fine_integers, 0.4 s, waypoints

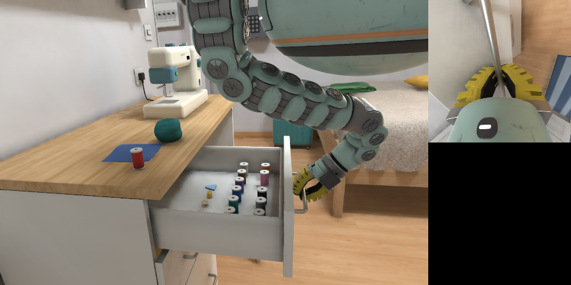R 79 -145 624, 70 -1 -72, -72 0 -70, 2. Camera 129 534 1002, 24 -91 -33, -97 -23 -7
7889,-14512,62450,-17718,17704,-7266,190

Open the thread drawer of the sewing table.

6308,-14363,62825,-17869,17915,-6954,0
